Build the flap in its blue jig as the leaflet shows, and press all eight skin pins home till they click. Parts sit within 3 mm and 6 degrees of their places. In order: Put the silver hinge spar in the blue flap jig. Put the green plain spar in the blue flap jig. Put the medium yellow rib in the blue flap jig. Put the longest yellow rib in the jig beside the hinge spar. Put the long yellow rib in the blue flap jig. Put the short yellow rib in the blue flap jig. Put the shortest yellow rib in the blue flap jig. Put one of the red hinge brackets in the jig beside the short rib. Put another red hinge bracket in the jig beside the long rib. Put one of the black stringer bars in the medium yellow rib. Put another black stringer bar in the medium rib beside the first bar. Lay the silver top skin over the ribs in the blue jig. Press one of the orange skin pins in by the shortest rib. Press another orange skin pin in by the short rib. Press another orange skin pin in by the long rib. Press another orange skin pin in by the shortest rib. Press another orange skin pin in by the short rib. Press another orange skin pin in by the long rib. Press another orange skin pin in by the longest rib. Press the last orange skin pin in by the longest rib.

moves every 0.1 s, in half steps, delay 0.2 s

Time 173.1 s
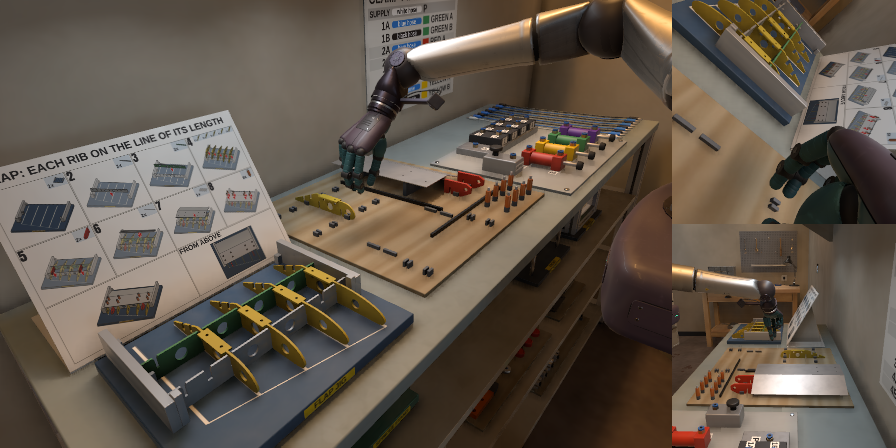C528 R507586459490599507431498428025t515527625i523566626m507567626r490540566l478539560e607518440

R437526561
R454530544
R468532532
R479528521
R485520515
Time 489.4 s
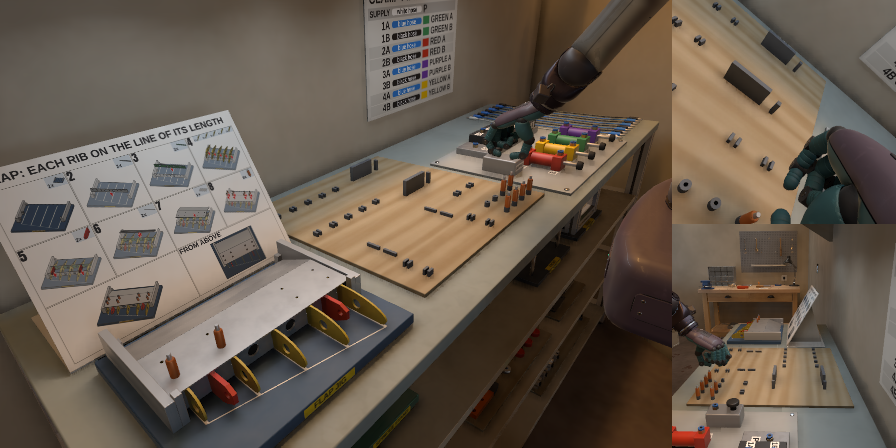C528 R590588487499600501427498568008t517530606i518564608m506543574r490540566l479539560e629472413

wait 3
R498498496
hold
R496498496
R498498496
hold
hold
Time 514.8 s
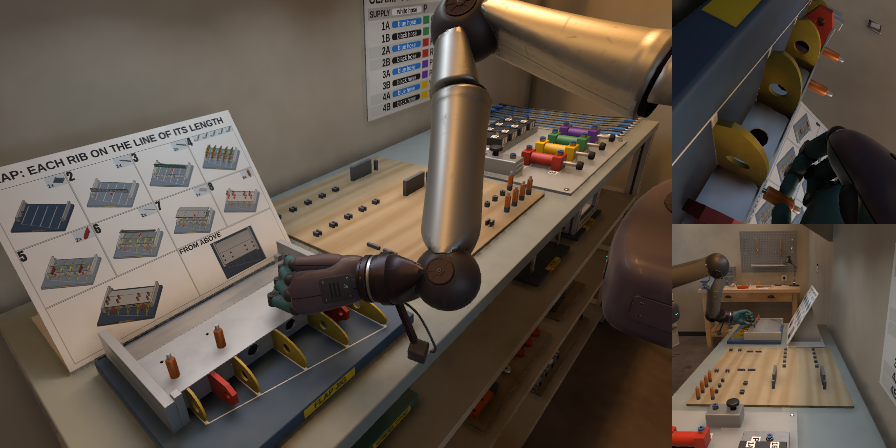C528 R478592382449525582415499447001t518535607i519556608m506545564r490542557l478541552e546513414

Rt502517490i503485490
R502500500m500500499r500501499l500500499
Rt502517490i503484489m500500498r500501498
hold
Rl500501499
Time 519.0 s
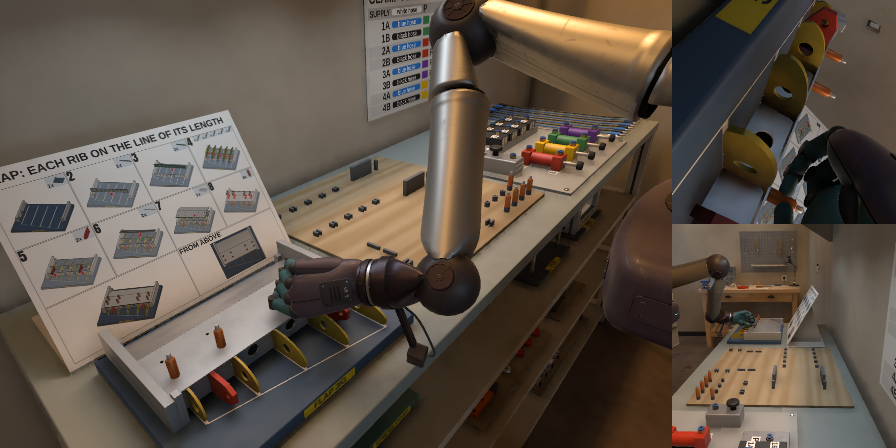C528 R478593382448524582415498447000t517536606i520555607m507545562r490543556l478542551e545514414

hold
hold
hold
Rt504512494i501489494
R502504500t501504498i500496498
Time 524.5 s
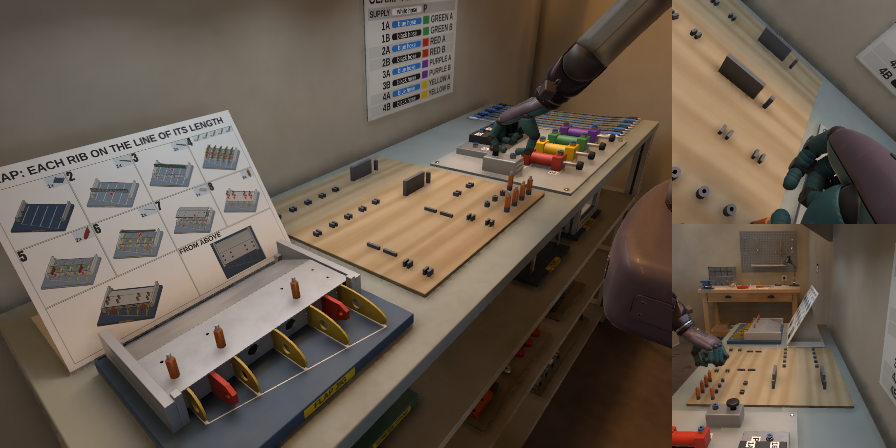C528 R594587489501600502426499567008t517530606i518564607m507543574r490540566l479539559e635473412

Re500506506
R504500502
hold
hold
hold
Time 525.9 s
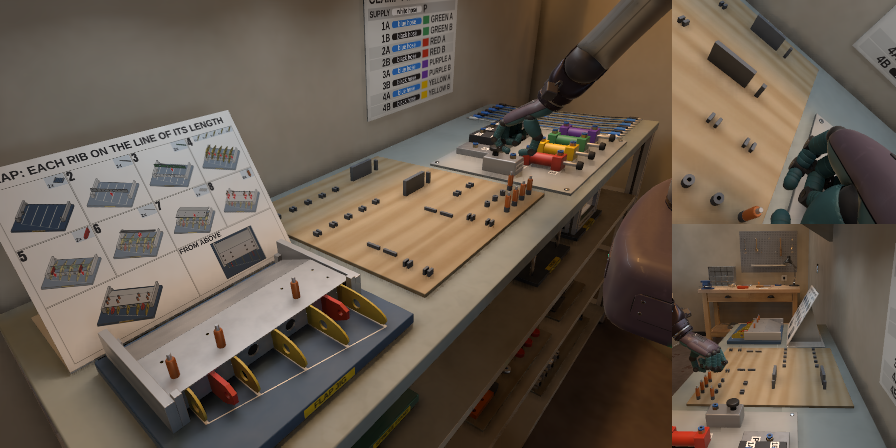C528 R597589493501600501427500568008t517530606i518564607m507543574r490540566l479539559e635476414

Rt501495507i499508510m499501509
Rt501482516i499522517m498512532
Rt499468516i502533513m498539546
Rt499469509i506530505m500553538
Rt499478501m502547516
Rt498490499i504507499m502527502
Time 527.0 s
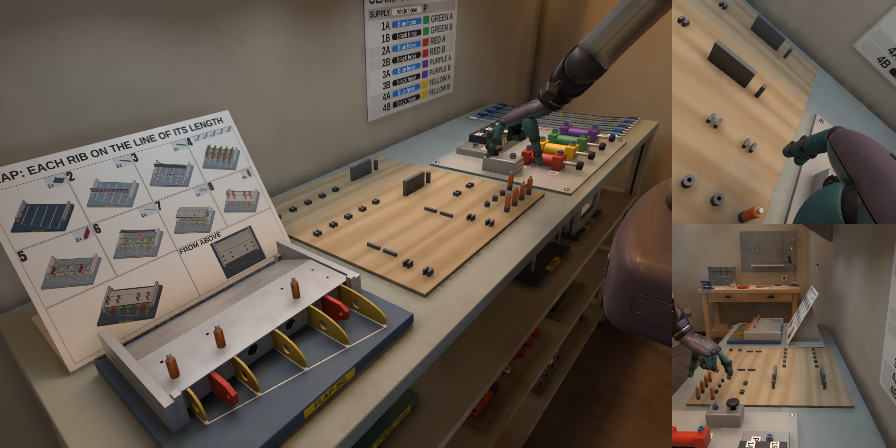C528 R597589493501600501427500568096t515488623i523605624m506606625r490540566l479539559e635476414

R502504498t499512500i500490499m500488500
R504508500t500511500i500491499m500488500
R504510500500498500500t500512500i500489500m500488500
R504514500t500512500i500488500m500488500
R502518498t500511500i500488500m500488500
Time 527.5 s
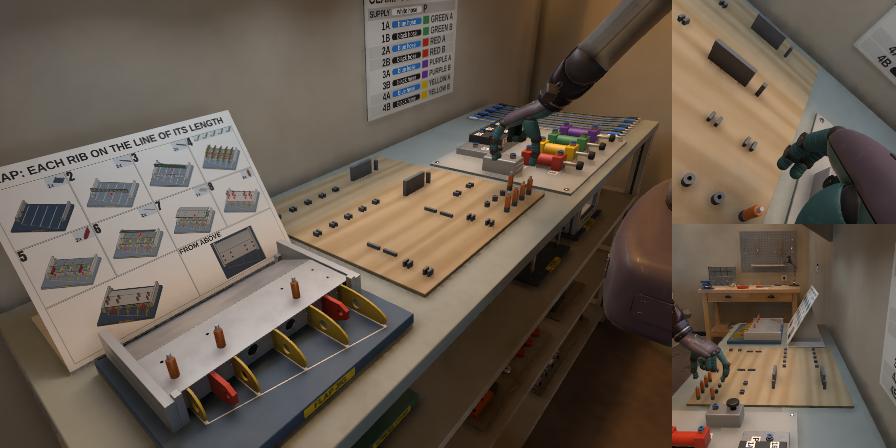C528 R597590493501600501427500568065t515507625i524587625m506586625r490540566l479539559e635477415

R502520498t500510500i500488500m500488500
R502522498t500509500i500488500m500488500
R502522498t500510500i500495500m500495500
R502526496t500503500i500496500m500496500
R502528498t500504500
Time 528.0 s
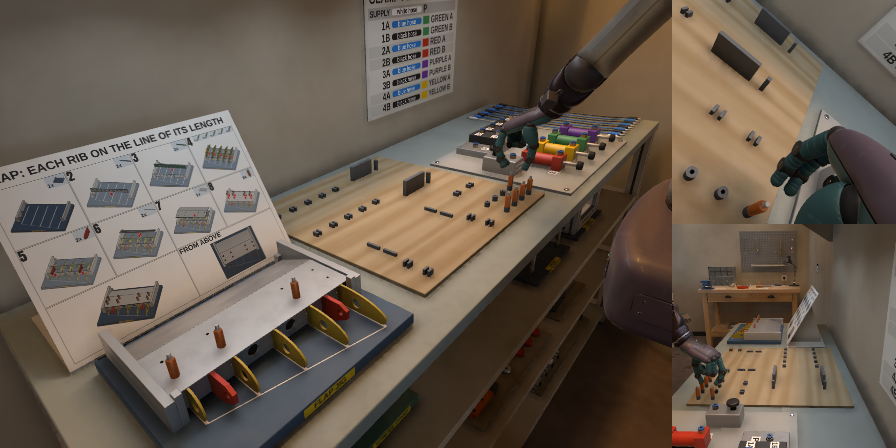C528 R598594493501600500426500567029t515523625i524567626m506567625r490540566l479539559e636479416

R500526498t500503499i500497499m500497499
R500524498t500502500i500499500m500499500
R498520498t500501500
R498514498
R498510498
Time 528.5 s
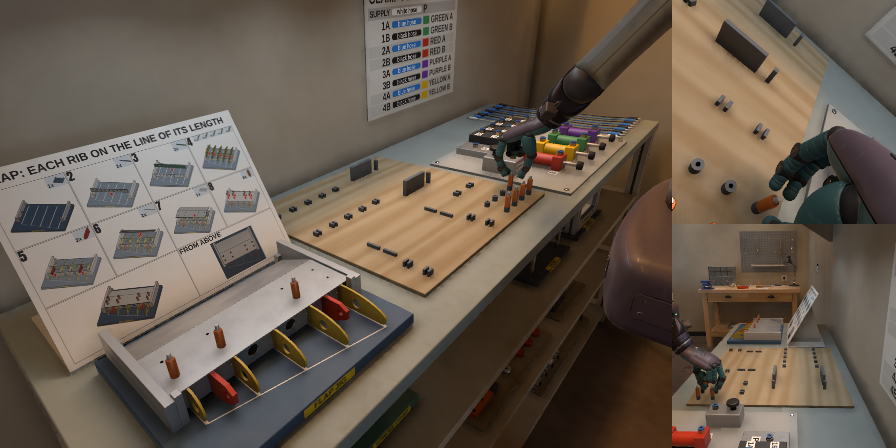C528 R598599493501600500426500567021t515529624i524564625m506564625r490540566l479539559e638483419

hold
R500502496
hold
hold
R500498496t500502500i500499500m500499500
R498498496t500506499i500496499m500497499r500500499
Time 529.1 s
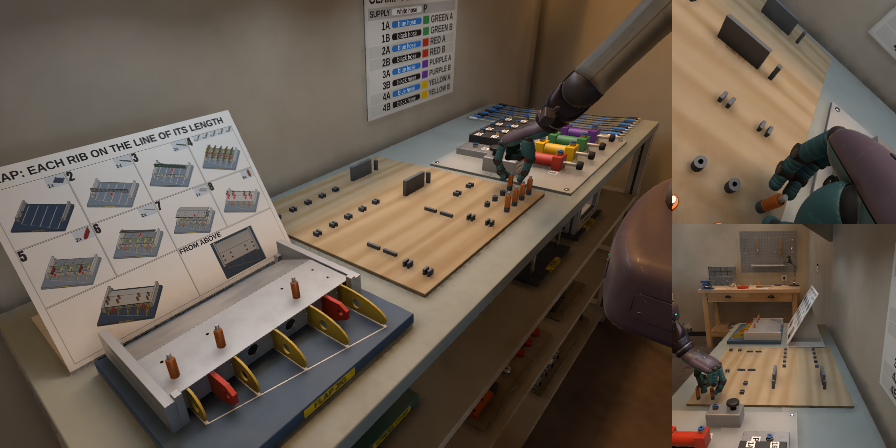C528 R598601493501600501426500567021t515529624i524565626m506564625r490540566l479539559e639485420

Rt500503500i500497500m500498500r501500500
Rt500505499i500497499m500497499
Rt500499500i500501500m500501500r500500501
Ri500501500m500500501
Rm500500501
hold
Rt500504500i500496500m500494499
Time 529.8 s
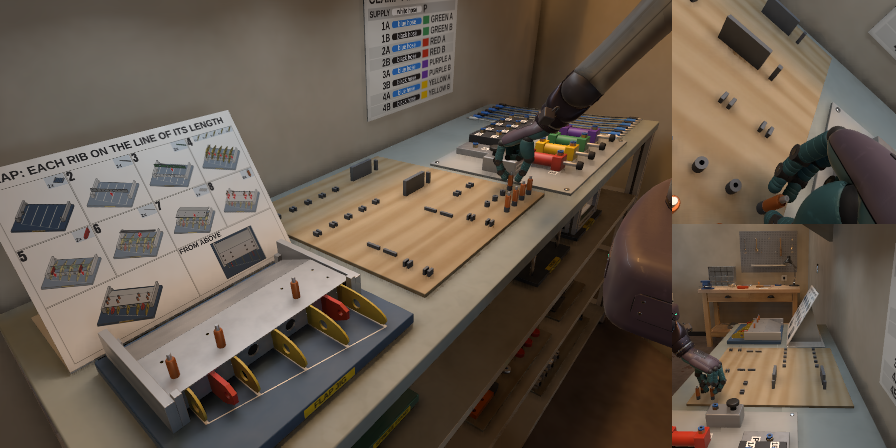C528 R597601493501600500426500567015t515532624i524562625m506562626r490540566l479539559e639485419

hold
Rt500504500i500496500m500495500
Rt500503500i500496500m500496500
Rt500503500i500496500m500495500
Rt500499500m500500499
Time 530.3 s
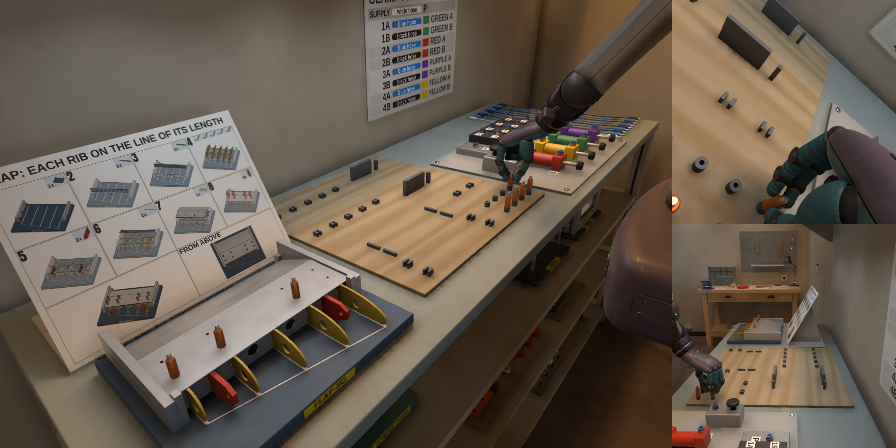C528 R597601493501600500426500567006t515536624i524558625m506556625r490540566l479539559e639485419

Rt500504499i499499499m500499499r500500499
Rt501508498i499498499m500498499r500500497l500500498
Rt500507498i499499499
Rt500505498i500498499r500500497l500500497
Rt500504499i500497499r500500497
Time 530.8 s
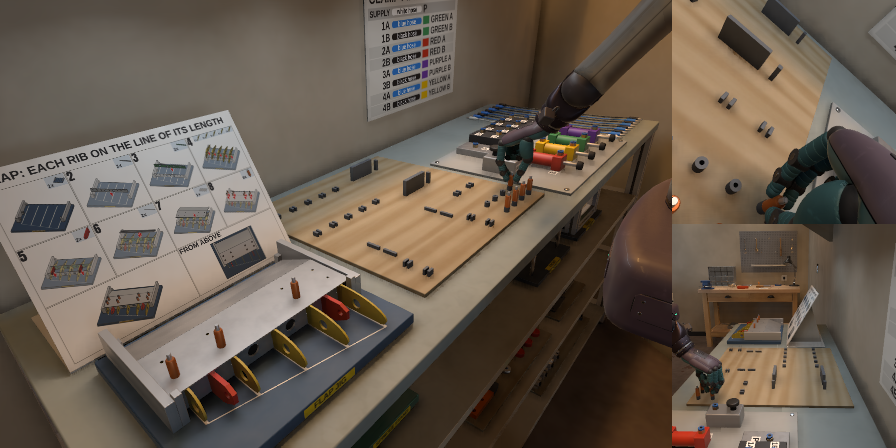C528 R597601493501600500426500567004t515537624i524557625m506555625r490540564l479539558e639485419

Rl500501498
Ri499497499r500501498
Rl500501499
Rt500505498r500501498l500500499
Rl500500499
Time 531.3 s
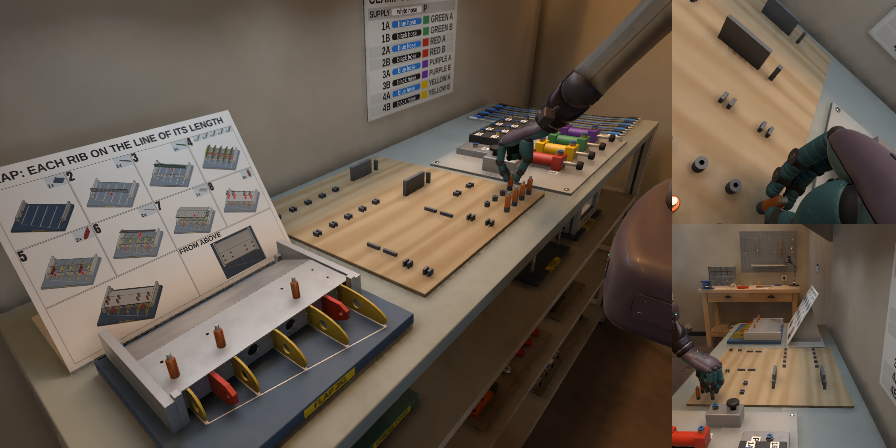C528 R597601493501600501426500567004t515537624i524557625m506554625r490541561l479540555e639485419

Rr500501499
R500496498m500497499
R500494498
R500492498t500506498r500500499l500501499
Ri499497499
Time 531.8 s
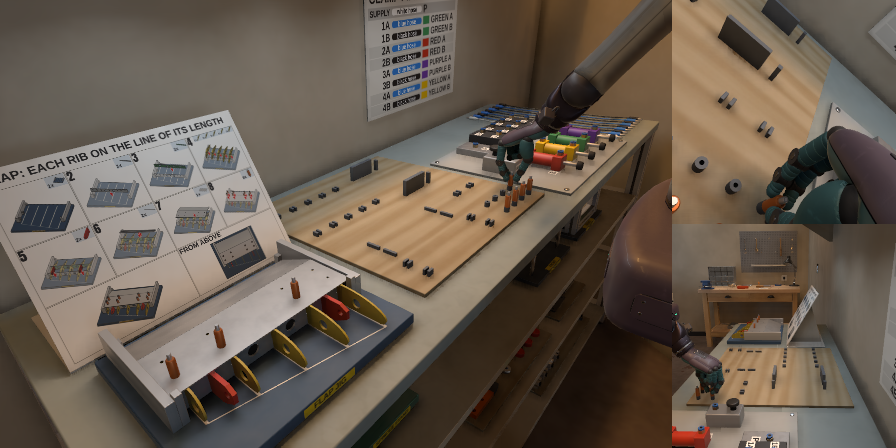C528 R597601493501600500426500567004t515537624i524557625m506554625r490542559l479540554e639485419

R500494498
R500494496
R500492498i500496499
Rr500501499
hold
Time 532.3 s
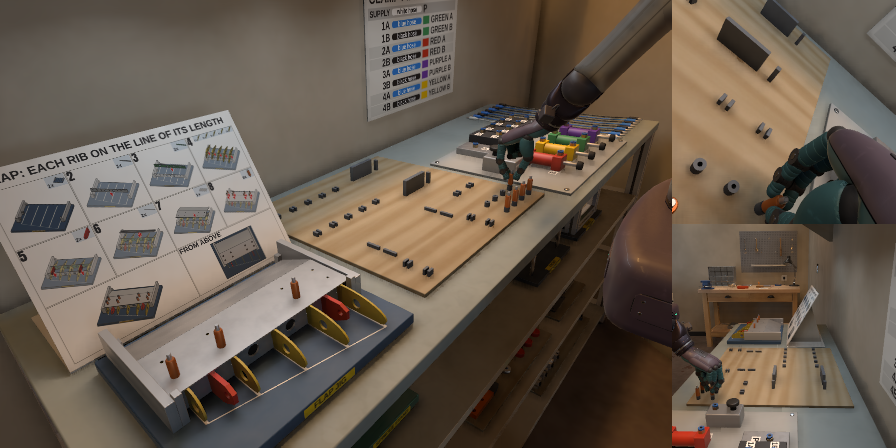C528 R597600493501600501426500567003t515537624i523557625m507554625r490542558l478541553e638484419

hold
hold
R502496496
R502492496
R500488496
R500482498
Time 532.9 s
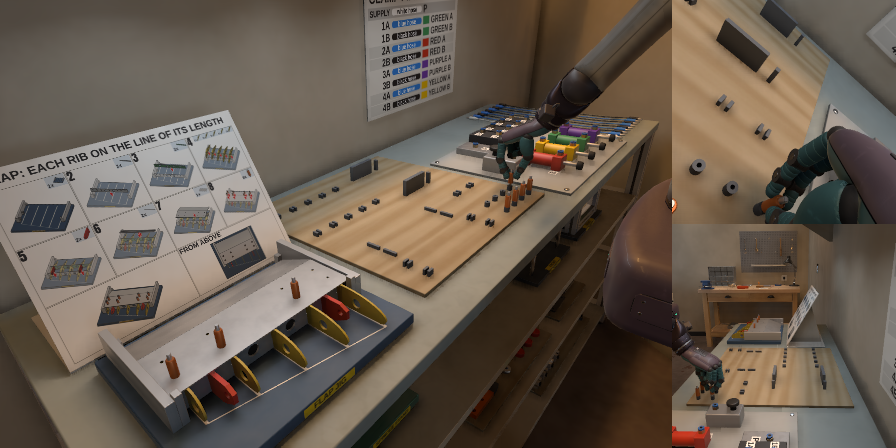C528 R597599493501600500426500567003t515537624i524556625m507554625r490543558l478541553e638484419

R500476498
R500470498
R500468496
R500466496
R500458496
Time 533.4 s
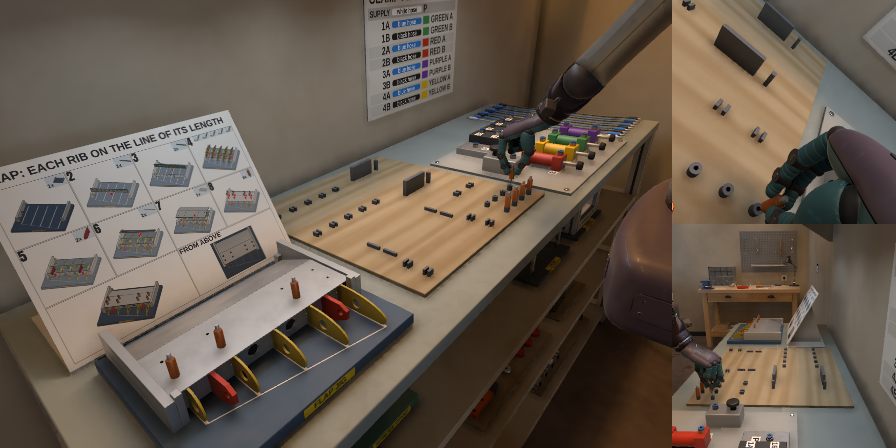C528 R597596493501600501426500567003t515537624i524556625m507554625r490543558l478541553e637481418

R498452494
R483450483500496502500
R466454468498492502500
R450458452500490500500
R439464443500488500500
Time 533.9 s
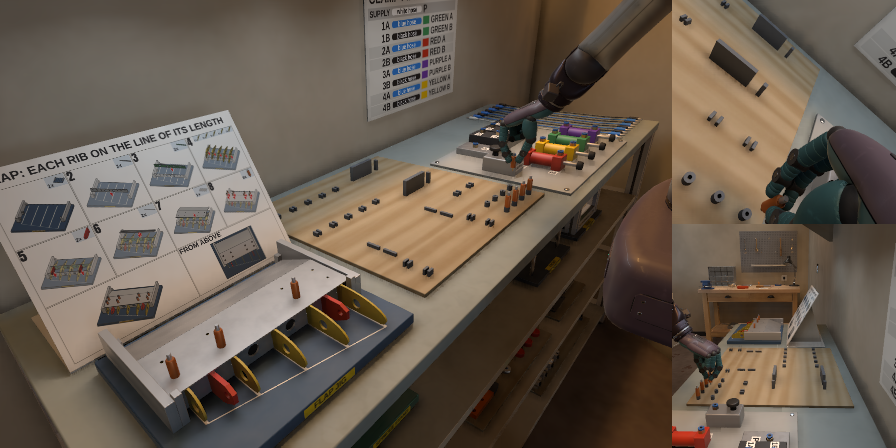C528 R597589492501600501426500567003t515537624i524556625m507554625r490543558l478541553e635476414

R424472430500482500500
R414480418500476500500
R405488409498472500500
R399490403500470500500
R399492403500470500500
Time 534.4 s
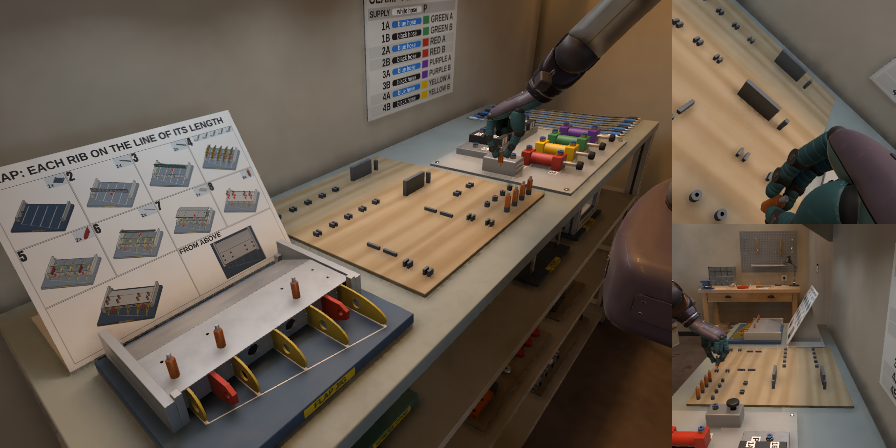C528 R585582482500600500420500560003t515537624i524556625m507554625r490543558l478541553e632469409

R401492403500470500500
R403492403498470500500
R403490403498470500500
R401492403498470500500e460484492
R399492403500470502500e456486496
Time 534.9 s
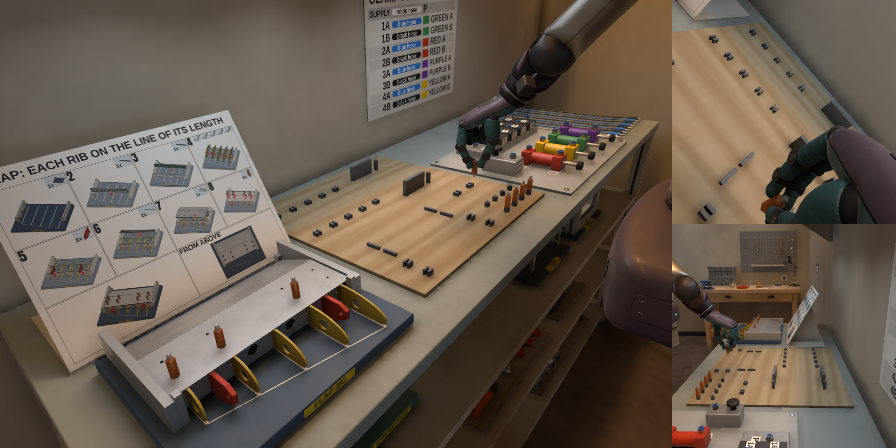C528 R565581464500600500409500543003t515537624i524556625m507554625r490543558l478541553e627465406

R399494405500470502500t501506499m499497498l500500499e454490498
R399494405500470502500e452492500
R403494405500470500500e450494502
R405494403500470500500e448494503
R405496403500470500500e444496503
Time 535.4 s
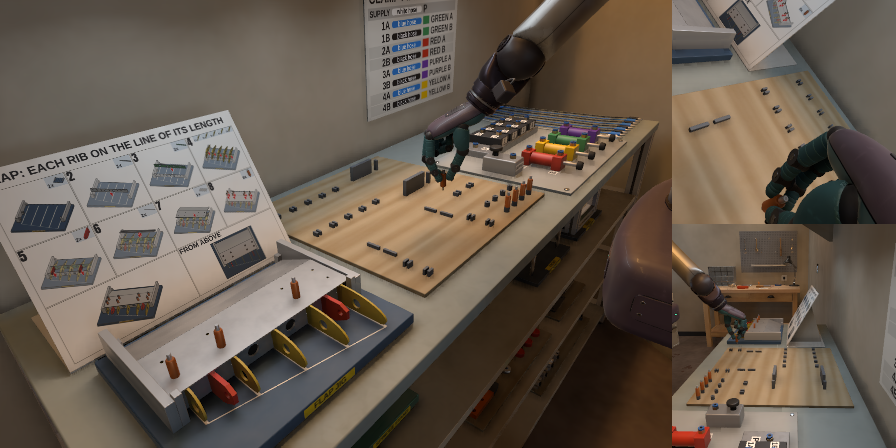C528 R545579446500600500403500523002t516537624i524557625m506553625r490543557l478541552e619462405

R405496403500470500500t500503499m501499500l500500501
R403494405500468502500r500499501
R403492407500470502500m500499500l501499502
R403490407498470502500t500504499r500499502
R401490407498470500500
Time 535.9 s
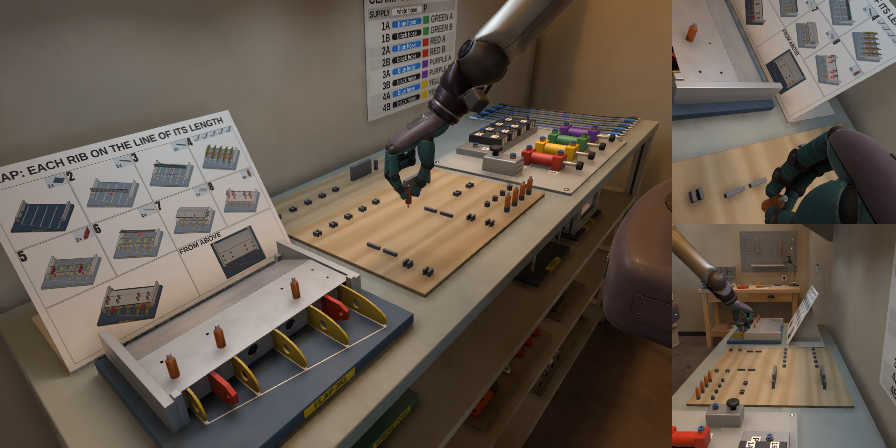C528 R526579428500600500400500503003t515537624i524557625m506553625r490542558l478541553e607462405

R401492407500470500500
R399494407500470500500t501505499
R399492405500470502500i499496499
R397492403500470502500r500500499
R399494403500468502500i498495498
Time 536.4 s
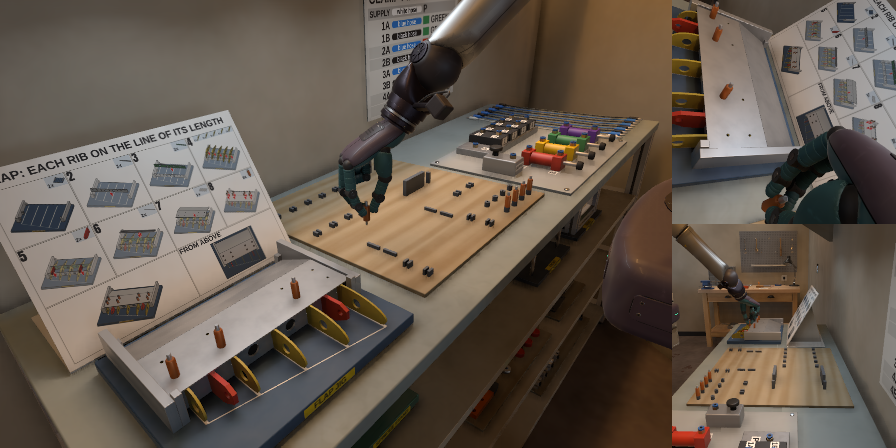C528 R507577410500600500401500483002t515537624i524557625m506553625r490541560l479540554e593462405

R399498403500468500500
R401502403500468500500
R401504403500468500500
R401504403500468502500e406534471
R403502405500468502500
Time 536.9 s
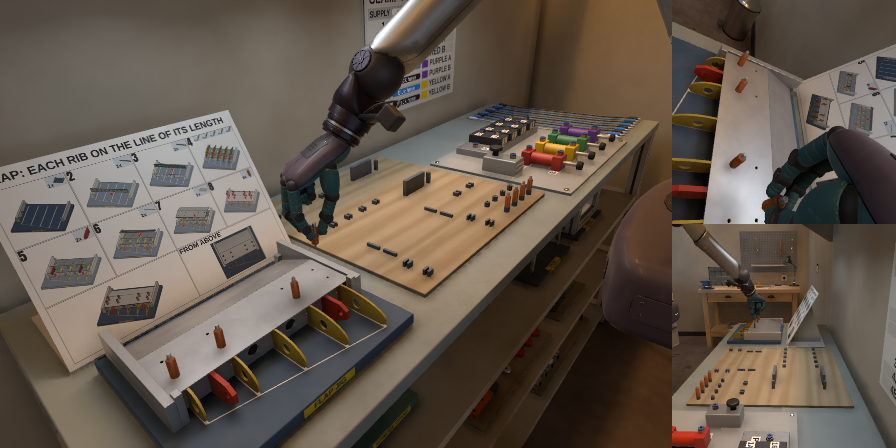C528 R488577394500600500406500465002t516537625i524557625m506553625r490541559l479540554e575466402

R405500405500468502500
R405498405498466500500
R405498407498466500500t500506498
R405498409500468500500t500507498l500500499
R410504412500470502500r499501499l500501499
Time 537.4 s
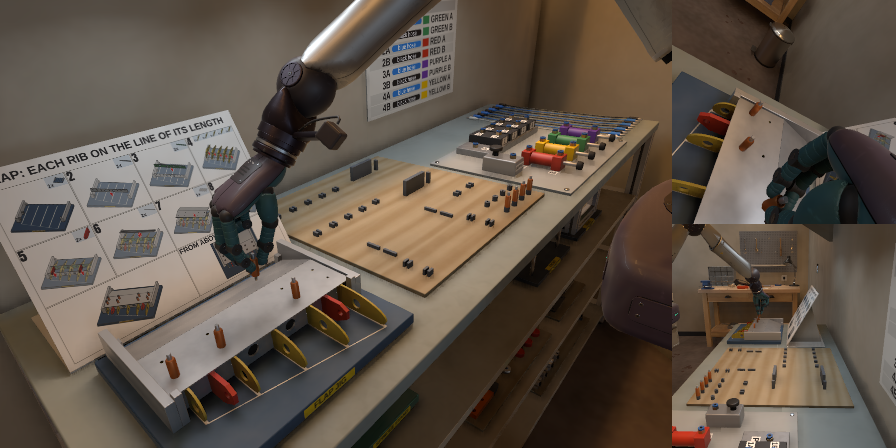C528 R466578374500600500418500443002t516537625i524557625m506553625r490541559l479540554e557473396

R416508416500474502500l500501499
R426518426500482502500
R437524437500488502500
R451530450500492502500
R464532462
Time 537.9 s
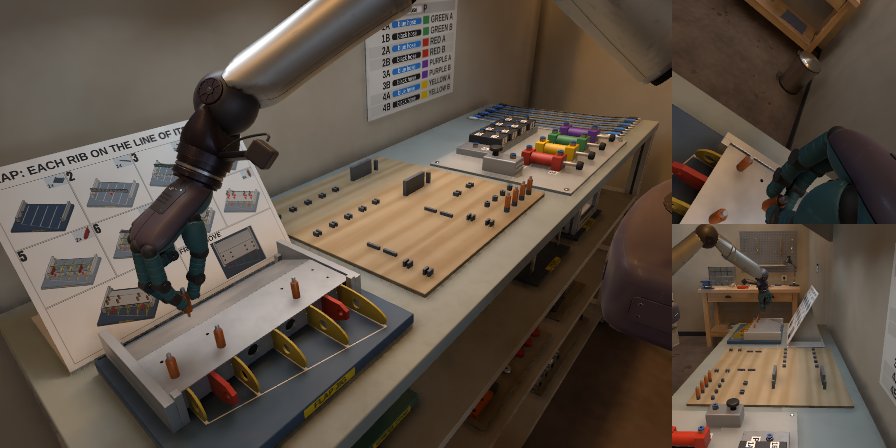C528 R448579357501600499430500428002t515538624i524557625m506553625r490542558l479541553e542484389

R479532477
R491530488
R498522496
R500516500
R502508500
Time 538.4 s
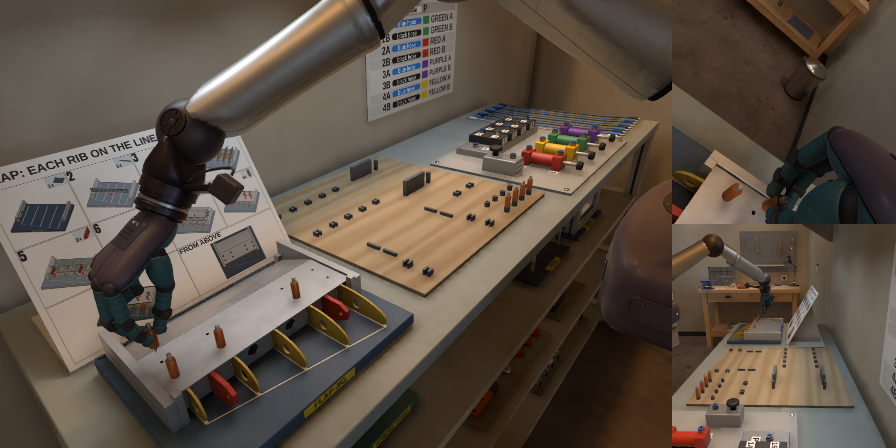C528 R441585350500600499433500426002t515538624i524557625m506553625r490542558l479541553e534492384

hold
hold
hold
hold
hold
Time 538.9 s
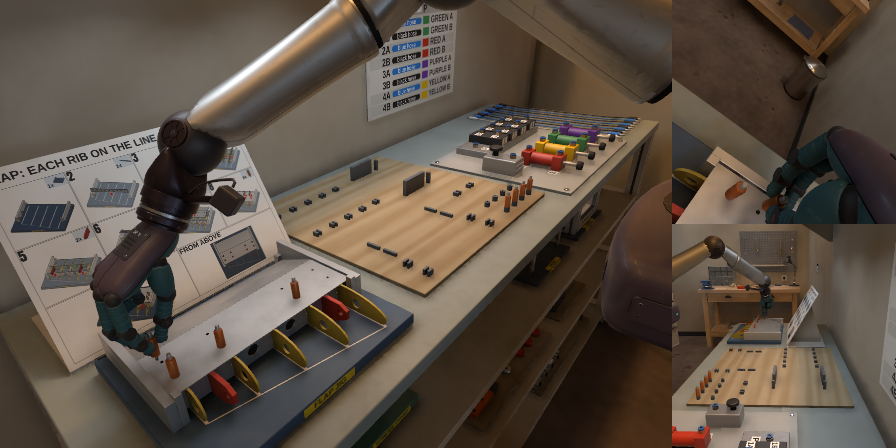C528 R441588350500600499433499426002t515538624i524557625m506553625r490542558l479541553e533494385

hold
R506498502
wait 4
R504498500500500498500
R504498502500498498500
R504500502502498496500
R504502502
hold
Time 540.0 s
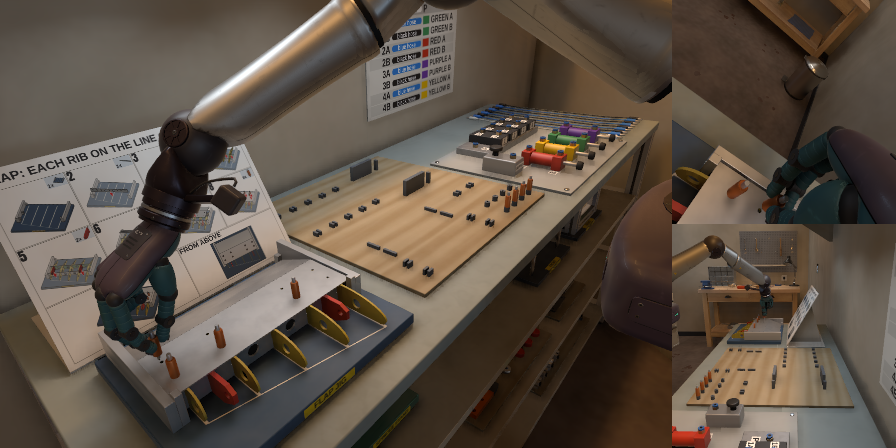C528 R441588350501600499433500426002t515538624i524557625m506553625r490542558l479541553e534494385

R504502502500500500500
R504502502
R504502502
R504504500
hold
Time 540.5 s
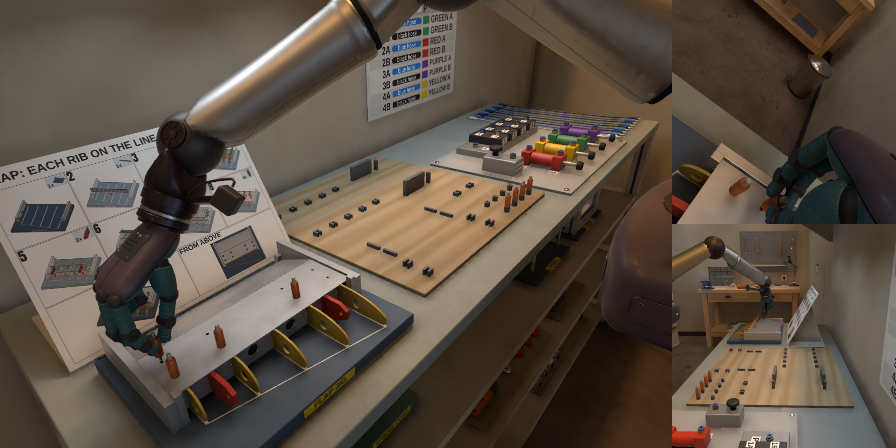C528 R441588350502600500434501425002t515538624i524557625m506553625r490542558l479541553e533494384

R504504500
R504504500
R504504500
R504504500
hold
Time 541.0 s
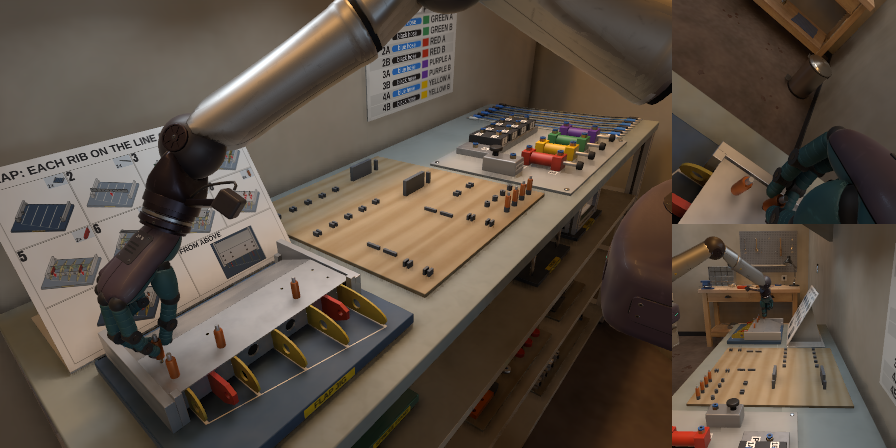C528 R441589350502600500433501425002t515538624i524557625m506553625r490542558l479541553e533495385

hold
hold
R502502500t501513495i499492497m500498499
Rt502521491i498488495m500494497
R502502500t502524489i497485494m500492496r500500499l500500499
